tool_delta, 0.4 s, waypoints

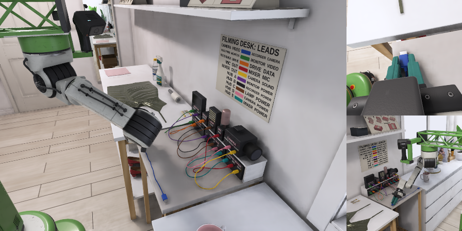R -192 673 968, -25 71 66, 94 0 35, 18. Base. Camera 1492, 0 48 88, 100 1 0

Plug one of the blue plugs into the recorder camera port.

R540548427466500534482 B500500500
